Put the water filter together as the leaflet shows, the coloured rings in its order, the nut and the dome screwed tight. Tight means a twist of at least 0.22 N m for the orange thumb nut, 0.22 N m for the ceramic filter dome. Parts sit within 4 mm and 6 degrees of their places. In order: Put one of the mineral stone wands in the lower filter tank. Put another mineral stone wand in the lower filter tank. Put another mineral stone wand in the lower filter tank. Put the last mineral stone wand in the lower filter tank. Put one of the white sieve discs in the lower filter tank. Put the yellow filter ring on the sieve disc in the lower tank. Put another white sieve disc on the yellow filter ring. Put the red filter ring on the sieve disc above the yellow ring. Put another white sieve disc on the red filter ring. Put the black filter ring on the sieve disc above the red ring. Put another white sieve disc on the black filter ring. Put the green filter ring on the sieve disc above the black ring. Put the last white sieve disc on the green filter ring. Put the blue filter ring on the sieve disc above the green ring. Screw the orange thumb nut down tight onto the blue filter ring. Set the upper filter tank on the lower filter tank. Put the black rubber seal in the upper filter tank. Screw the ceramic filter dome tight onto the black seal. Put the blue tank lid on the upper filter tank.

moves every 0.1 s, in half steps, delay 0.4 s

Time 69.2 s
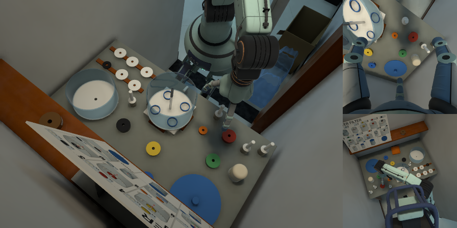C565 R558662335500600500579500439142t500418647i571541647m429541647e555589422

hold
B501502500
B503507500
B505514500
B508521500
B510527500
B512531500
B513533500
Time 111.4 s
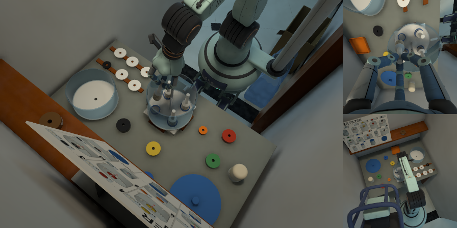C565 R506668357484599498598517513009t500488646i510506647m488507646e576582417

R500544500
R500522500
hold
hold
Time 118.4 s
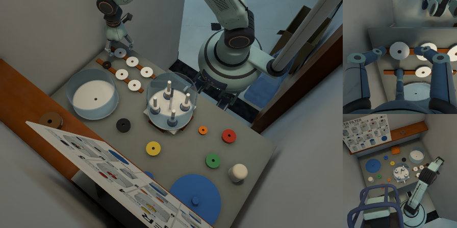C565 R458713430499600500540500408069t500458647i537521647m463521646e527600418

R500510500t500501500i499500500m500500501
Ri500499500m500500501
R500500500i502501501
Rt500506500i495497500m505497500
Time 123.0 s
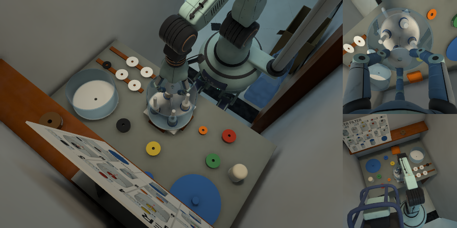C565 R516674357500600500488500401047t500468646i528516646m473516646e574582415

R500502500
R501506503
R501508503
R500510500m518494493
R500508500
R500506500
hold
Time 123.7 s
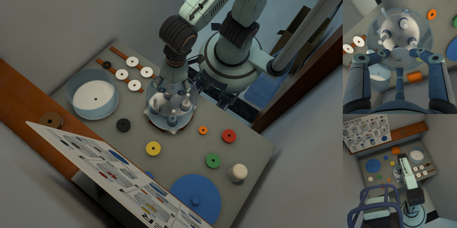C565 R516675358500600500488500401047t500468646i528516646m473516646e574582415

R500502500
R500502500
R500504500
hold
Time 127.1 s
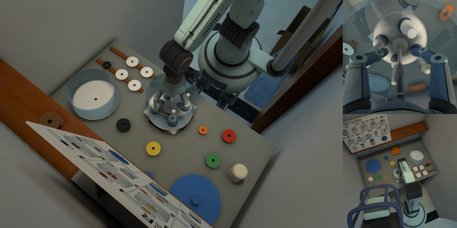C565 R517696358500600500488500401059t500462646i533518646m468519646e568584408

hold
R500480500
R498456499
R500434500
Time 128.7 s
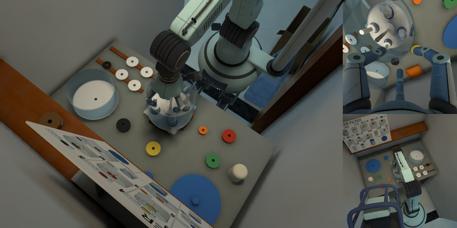C565 R510673337500600501471500404068t500457646i536521646m463521646e563587402

R479578451499524502500
R485590467499522502500
R491596480497518501500
R494592491497512501500
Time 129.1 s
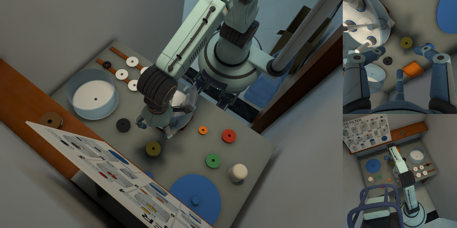C565 R503683320501600501453501412071t500456647i538522647m462522647e553596387

R496582500499508502500
R499562502
R501540503
R501518503
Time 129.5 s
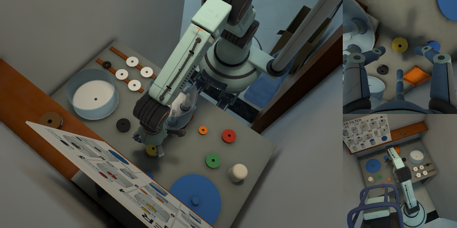C565 R501703315500600501441501419072t500456647i538522646m462522646e547604378

R500508500
hold
R500500500
hold
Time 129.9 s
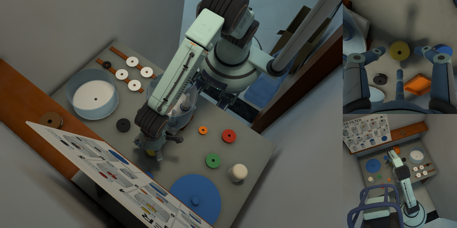C565 R501713315500600500440500420072t500456647i538522646m462522646e545606376

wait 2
R500520500
R501538503t500501500i499499500m501500500
R502540501t500505499i495497499m506497499
R500532500t500501500i500499500m501500500
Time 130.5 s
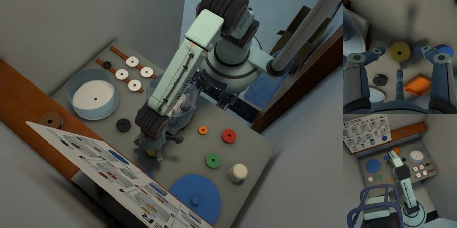C565 R501713315500600500440500420072t500456647i538522646m462522646e545607376

R500520500t500505499i494496499m506496499
Rt500499500i501501500m499500500
hold
Rt500505501i496498501m504498501
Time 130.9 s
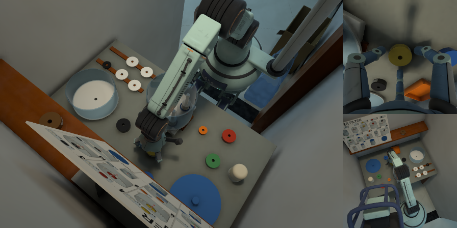C565 R501720315500600500440500420066t500459646i535521646m464521646e543609373

Rt500501500i498499500m501499500
Rt500507498i491494498m509495498
Rt500506500i496498500m504498500
Rt500504501i497498501
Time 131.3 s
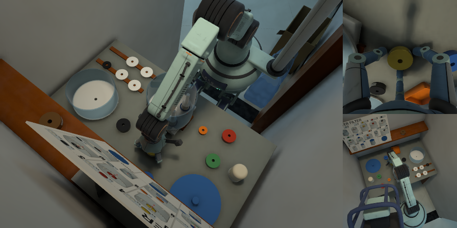C565 R501722316500600500440500420064t500460647i535520646m465520646e543610373

Rt500499501i500500501m500500501
Rt500505498i491495497m509495497
Rt500512495i483490493m517490493
Rt500516494i479488491m521488491
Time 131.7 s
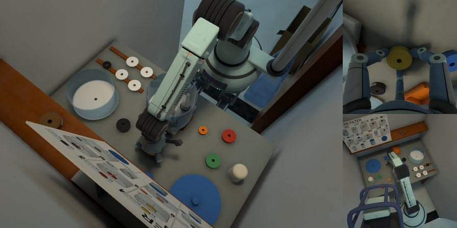C565 R501721316500600500440500420052t500466647i529517646m471517646e543610373

Ri481489492m519489492
hold
Rm518489493
hold
R500496500
R503476499
R503452499
R504424500
R506406501
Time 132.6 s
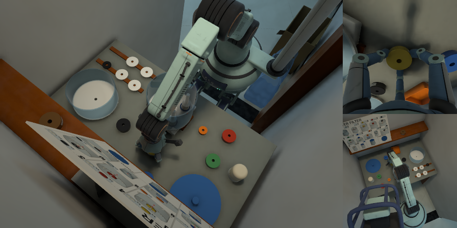C565 R501721315500600500440500420048t500467646i527516645m473516645e543610373

R510396506
R515394514
R518402528
R520404543
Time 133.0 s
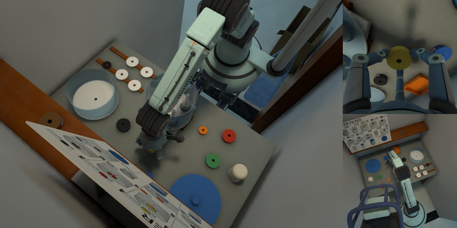C565 R502706315500600500440500420048t500467646i527516645m473516645e547604378

R522414563
R526426580
R526442590i482488492m518488492
R526452594
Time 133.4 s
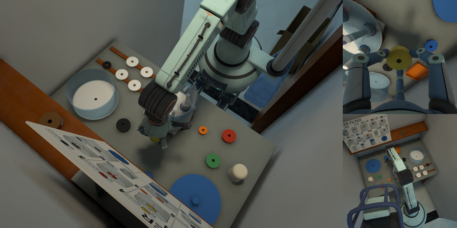C565 R505685321499600500440499420048t500467646i527516645m473516645e554595388

R527462592501500498500
R527472588
R523490576
R517508556
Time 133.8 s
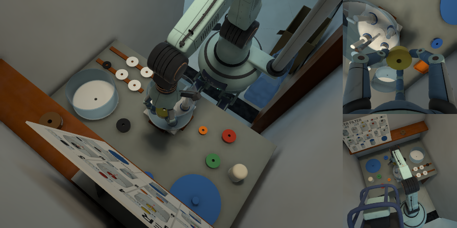C565 R511671340499600499440499420048t500467646i527516645m473516645e565586404

R509522531
R504528512
R501520503
R500508500
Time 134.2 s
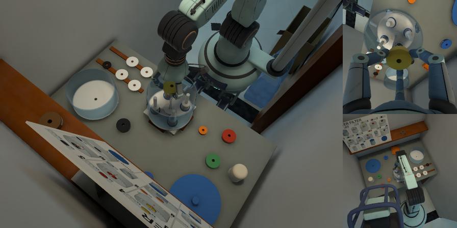C565 R516668356500600499440499420048t500467646i527515645m473516645e575582416

hold
hold
hold
R500502500
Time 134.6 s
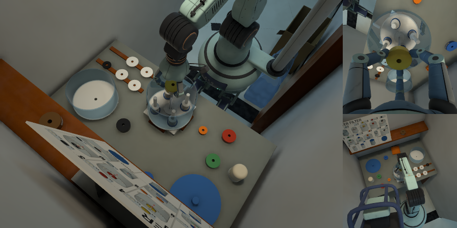C565 R516672357500600500440500420048t500467646i527515645m473516645e575582416

R500506500
R500508500
R502510501i483487492
R501510503
R499510502
R498508499
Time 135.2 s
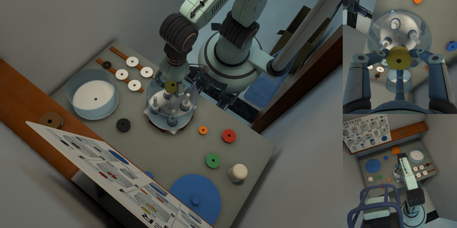C565 R516673357500600500440500420048t500467646i527515645m473516645e575582415

R500510500m517488493
R500506500
hold
hold
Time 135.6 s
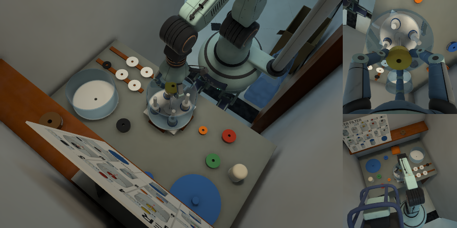C565 R516675357500600500440500420048t500466646i527515645m473516645e574582415

R500518500
R500538500
R501548498
R501550498t500516495m516487493
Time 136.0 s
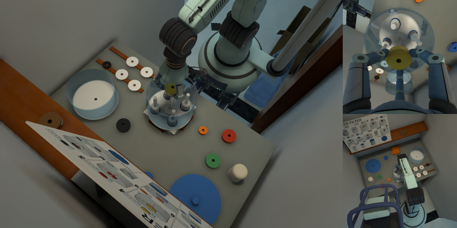C565 R516677357500600500440500420048t500466646i527515645m473515645e574582415

R500552500
R500550500
R500542500
R502532501t500512496i487491495m513491495
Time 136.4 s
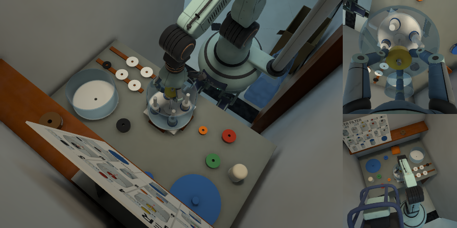C565 R517685357500600500440500420048t500466646i527515645m474515645e571583412

R502518501t500504499i495497499m504497499
Rt500499500i501500500m499500500
R501500503t500497500i503501500m497501500
Rt500496500i504502500m497502500
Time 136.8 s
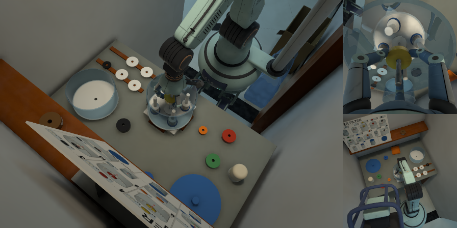C565 R516695357500600500440500420048t500466646i527515645m473515645e568584408

hold
Rt500499500
Ri502501500m497502500
Ri502502500
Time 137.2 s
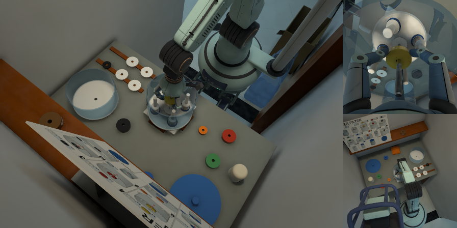C565 R517696357500600500440500420053t500463646i529516646m471517646e568584408

Rt500499501i502502501m497502501
R502498501i502502501
hold
hold
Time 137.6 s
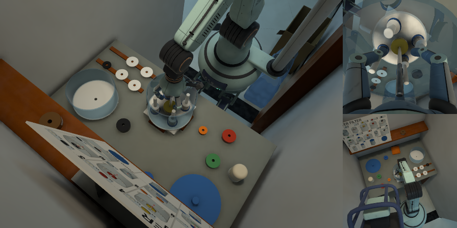C565 R517696358500600500440500420058t500461646i532518646m468518646e568584408

hold
R500480500
R500456500
R499432502
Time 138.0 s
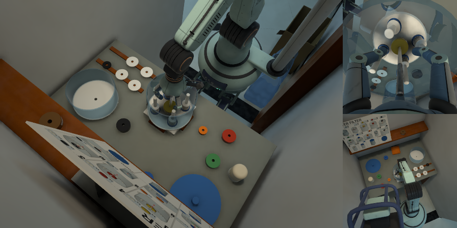C565 R517696358500600500440500420063t500460647i534520647m466520647e568584408

R499420502
R498422503
R495436508
R484454525
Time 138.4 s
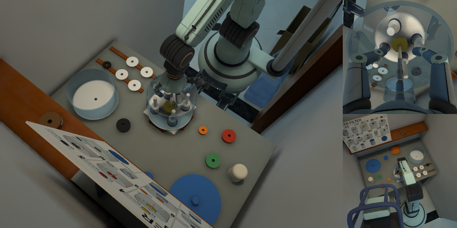C565 R517687358500600500440500420063t500460647i534520647m466520647e571583412

R471472546t500499500i501501500m499501500
R460492567
R452506581t500498500i502501500m498501500
R449520586
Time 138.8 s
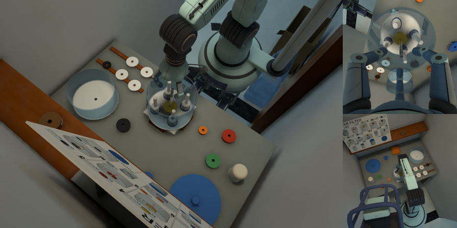C565 R515673361500600500440500420063t500460647i534520647m466520647e576582416

R450532584t500498500i502501500
R452544581m499501500
R456554578
R464568569
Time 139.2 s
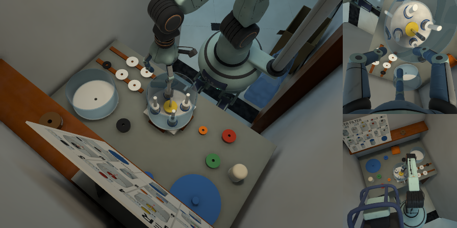C565 R506673377500600499440500420066t500459647i535521647m464521647e578582416

R469580561
R473588551
R478592543
R483590534
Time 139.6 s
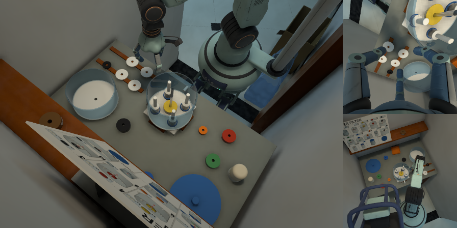C565 R496685393501600499440500420068t500458647i536521647m464521647e571583413

R487582528
R492562516
R497542508
R501522503
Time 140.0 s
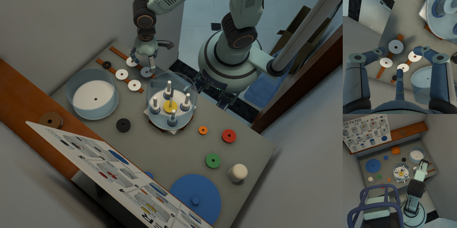C565 R491703403501600500440500420068t500458647i536521647m464521647e558586410

hold
R500500500
hold
hold
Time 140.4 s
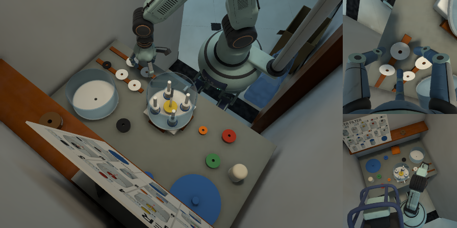C565 R490713405500600500440500420068t500458647i536521647m464521647e551589409

R498518499
R498536499
R499540497
R501530498t500502500i498499500m501499500
R500518500t500505499i494496499m506496499
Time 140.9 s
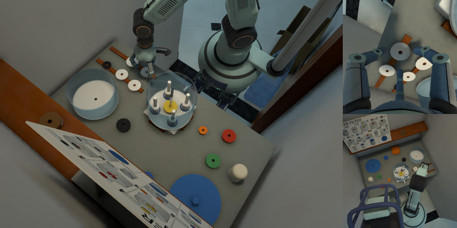C565 R490715405500600500440500420068t500458647i536521647m464521647e550589409

R500508500t500501500i499499500m501499500
hold
hold
Rt500506500i495497500m505497500
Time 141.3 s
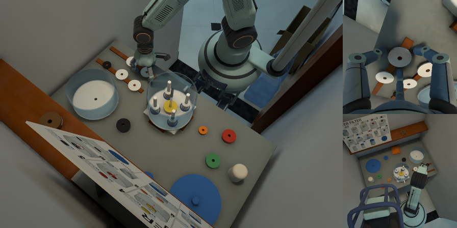C565 R490721405500600500440500420065t500460647i535520647m465520647e545591408

Rt500502500i497499500m503499500
Rt500507498i491495498m509495498
Rt500513496i484491495m516491495
Rt500517495i480488492m520488492
Rt500501500i498499500m501499500
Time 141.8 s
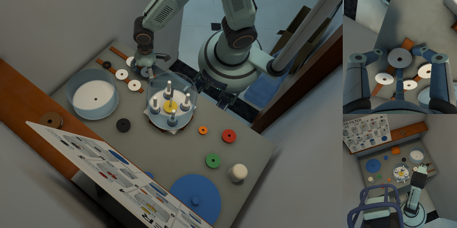C565 R490722405500600500440500420060t500462647i533519647m467519647e545592408

Rt500506499i491496498m509495498
Rt500512496i484492494m516491494
Rt500514496i482490493m519489493
hold
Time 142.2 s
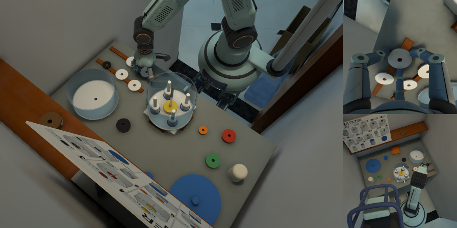C565 R490722405500600500440500420048t500467645i527515645m472516645e545592408

hold
R501480498500498500500i483492493
R502456497500496500500
R507432488500492500500
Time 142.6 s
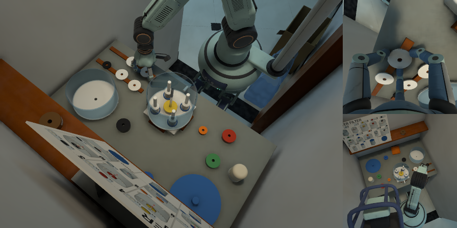C565 R490722405500600500440500420048t500467646i527515646m472516646e545592408

R513418480500488500500
R517412473500484500500
R520408468500482500500
R524410465501478498500i482493494
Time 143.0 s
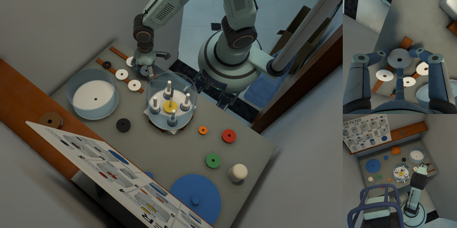C565 R490715404500600500442500419047t500467646i527515645m472516646e552588409

R525414459499476497500
R528420451498476499500
R532426442498476499500
R536440431501476498500
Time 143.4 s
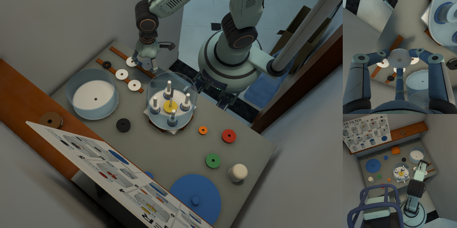C565 R494696398499600500452500412047t500467646i527514645m472516646e567584412

R541450424501478498500
R542460418498480499500
R545466417498482499500
R544476419499484497500
